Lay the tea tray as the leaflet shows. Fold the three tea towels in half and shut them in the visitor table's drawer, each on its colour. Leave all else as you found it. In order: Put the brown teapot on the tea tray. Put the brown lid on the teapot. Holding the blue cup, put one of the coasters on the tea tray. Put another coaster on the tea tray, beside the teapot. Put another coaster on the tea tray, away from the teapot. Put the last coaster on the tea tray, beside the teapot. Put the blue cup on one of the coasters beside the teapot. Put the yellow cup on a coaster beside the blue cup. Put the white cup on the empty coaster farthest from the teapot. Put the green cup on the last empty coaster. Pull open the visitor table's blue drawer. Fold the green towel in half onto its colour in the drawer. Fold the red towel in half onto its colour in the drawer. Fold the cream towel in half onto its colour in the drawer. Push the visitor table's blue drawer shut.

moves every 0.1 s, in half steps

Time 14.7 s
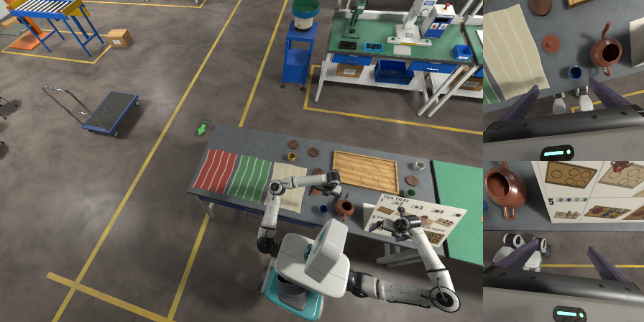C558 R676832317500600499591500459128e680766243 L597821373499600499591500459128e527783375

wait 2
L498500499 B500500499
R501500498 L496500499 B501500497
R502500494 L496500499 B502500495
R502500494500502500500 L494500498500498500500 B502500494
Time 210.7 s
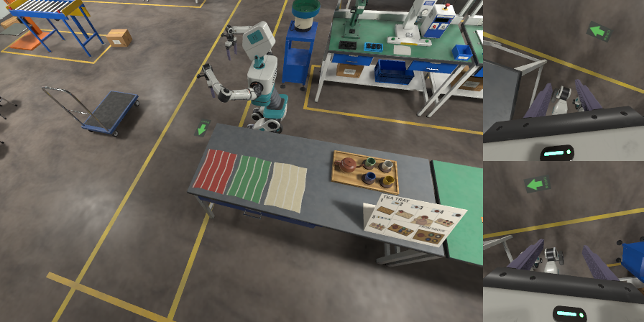C558 R447830761501600500556500583100e514788788 L405830627501600501480500598060e445776561

B571500499
B570500499
B568500499
B566500499
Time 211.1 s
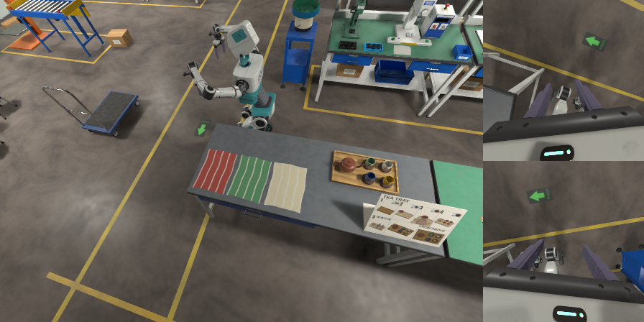C558 R417830770501600500556500583100e485788797 L375830637502600501480500598060e414776571

B563500499
B560500499
B556500500
B552500500
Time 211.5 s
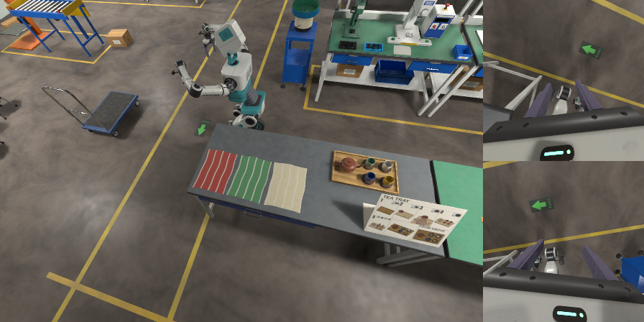C558 R392830778501600500556500583100e459788805 L350830644502600501480500598060e388776579

B547500499
B542500499
B537500500
B532500500
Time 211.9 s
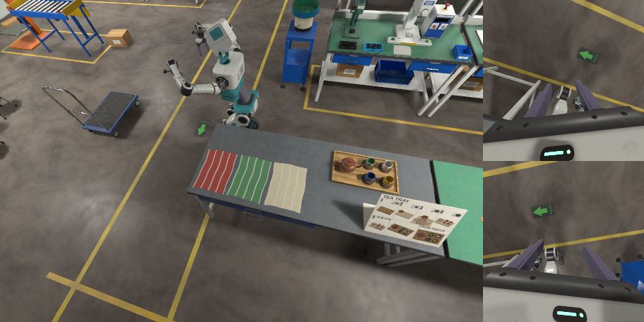C558 R375830783501600500556500583100e441787811 L333830650502600501480500598060e370776584

B525500500
B518500500
B512500500
B506500500
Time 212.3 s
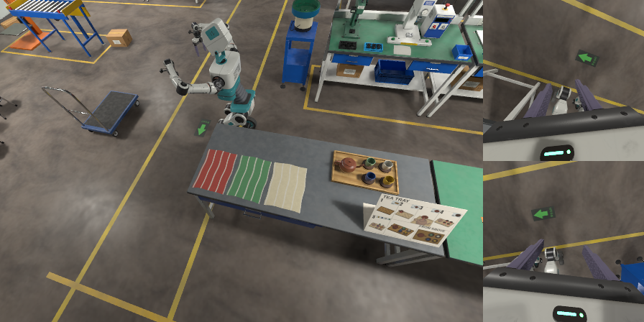C558 R368830785501600500556500583100e432787813 L326830652502600501481500598060e361776587

B503500502
B506500507
B512500514
B518500521
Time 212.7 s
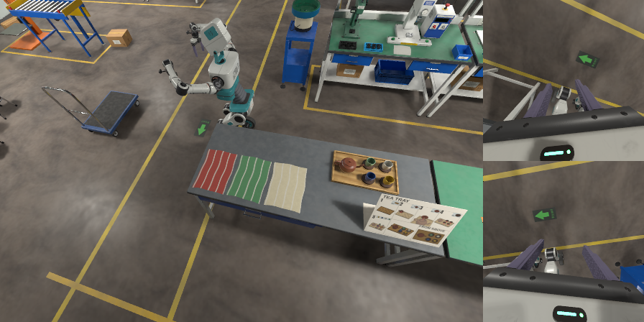C558 R362830784500600500554500584100e427788814 L323830650501600501478500597060e361776586

B524500527
R498500499 L501500498 B529501534
B534501540
B539502546
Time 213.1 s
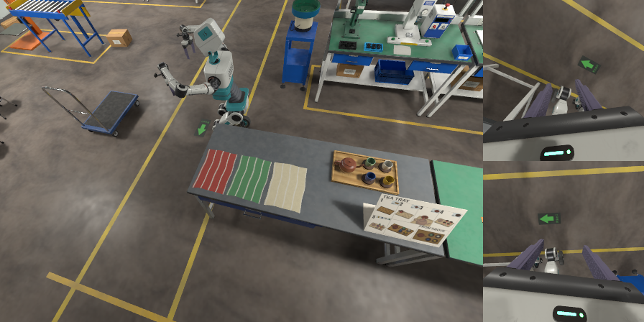C558 R337830777501600500544500590100e401787814 L315830639501600501467500594060e359776581

B543502551
B547502556
R499500497 B551503561
B555503566
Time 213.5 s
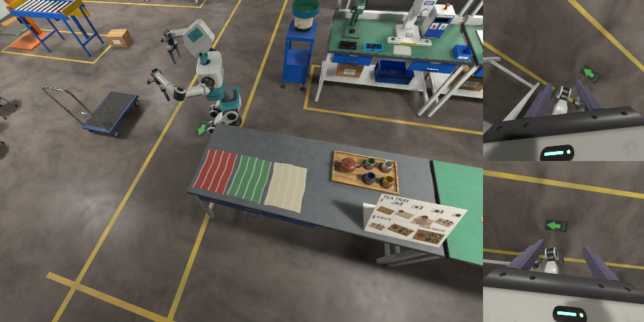C558 R301830760501600500527500596100e358787808 L303830621501600501450500587060e357776571

L499502497 B558504569
B561504572
B564505576
B566505579
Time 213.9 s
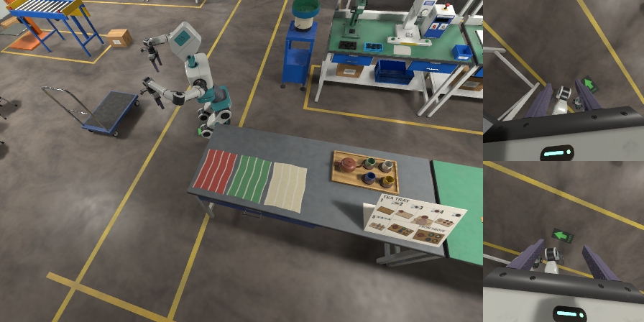C558 R259830730501600500505500600100e305787790 L293830594501600501432500573060e357776559

L501500498 B567505580
B568505581
B569505582
B569505582
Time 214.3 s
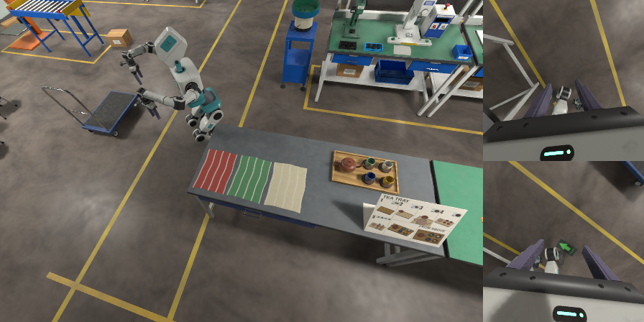C558 R222830686501600500479500598100e252787757 L290830563500600502416500554060e361776546

B568505582
B568505582
B567505580
B565505578
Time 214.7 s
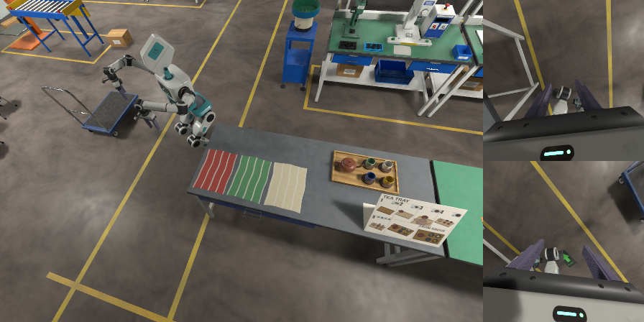C558 R198830635501600501456500590100e210787710 L294830533500600502405500531060e368776534

B563505575
B561504573
B558504569
B555503565
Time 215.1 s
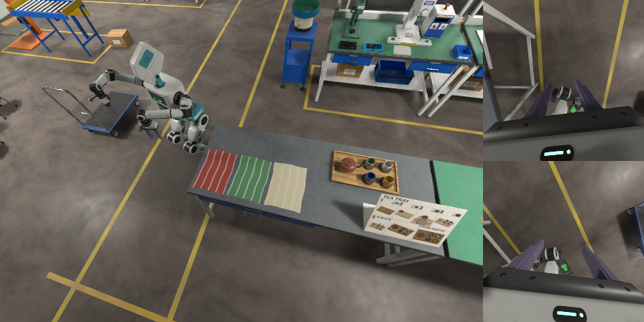C558 R189830586501600501437500578100e182787661 L305830508500600502400500509060e376776524

B551503561
B547502556
L500500500 B542502551
B538502545
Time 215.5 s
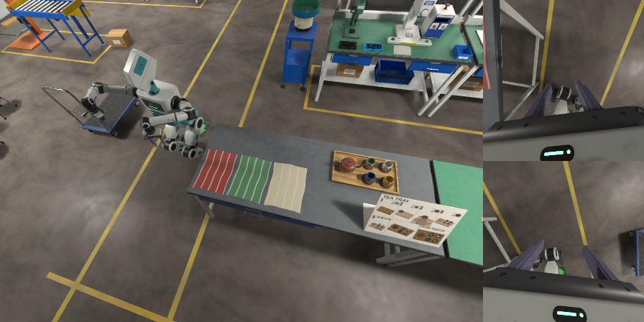C558 R189830548501600501425500566100e169787619 L316830491499600502400500492060e384776519

L499500502 B533501539
R499500502 B528500533
B523500527
B517501521
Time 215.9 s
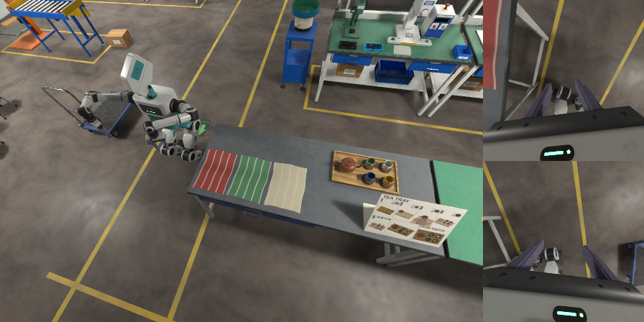C558 R191830527500600501419500558100e165787593 L324830482499600502402500483060e389776516

L500500500 B511501514
R499498502 B506500507
L497498501 B503499502
R499500502 B505500500
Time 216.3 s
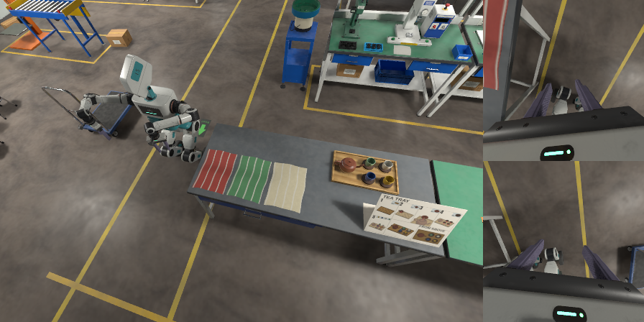C558 R192830522500600501418500557100e164787586 L325830480499600501402500481060e390776515

B510500500
B515500500
B521500501
B526500501
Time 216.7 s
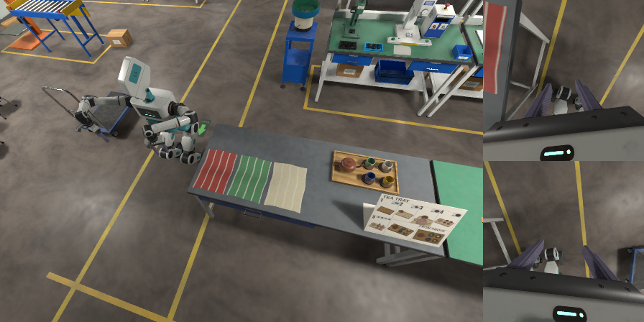C558 R190830515500600500417500556100e162788581 L323830473499600501402500481060e388776509

B530500500
B535500500
B540500501
B544500501
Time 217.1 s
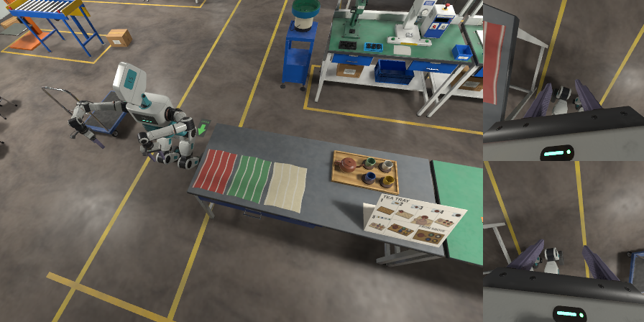C558 R185830499500600501417500556100e158788566 L318830457499600501402500480060e384776495

B547500500
B551500500
B555500501
B558500501
